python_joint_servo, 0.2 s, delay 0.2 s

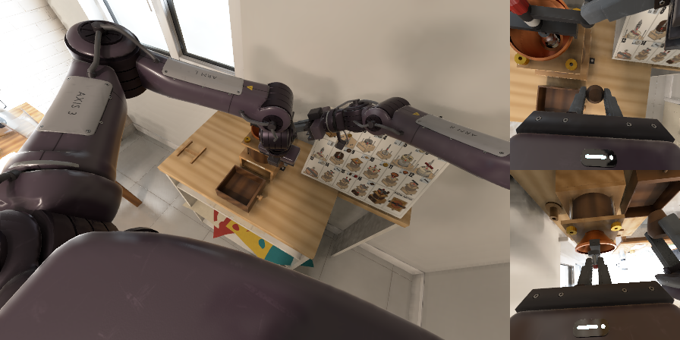R joints 89 26 -106 74 -21 27 75, 623 66 258, 15 81 -57, -98 18 0, 10. L joints 101 29 -110 109 -66 -17 -21, 507 72 211, 37 -6 -93, -15 -99 0, 32. Torso joints 864. Base. Head 20 56. Camera 124 25 713, 52 19 -83, 34 -94 0
right.servo_j([1.553, 0.448, -1.852, 1.298, -0.369, 0.465, 1.301])
right.gripper.move(0.010)
left.servo_j([1.762, 0.509, -1.914, 1.902, -1.147, -0.290, -0.365])
left.gripper.move(0.032)
torso.move(0.864)
base.move(0.000, 0.000, 0.000)
head.move(0.348, 0.977)

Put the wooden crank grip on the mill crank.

left.servo_j([1.895, 0.501, -1.856, 1.759, -1.211, -0.091, -0.488])
left.gripper.move(0.021)
head.move(0.347, 0.977)
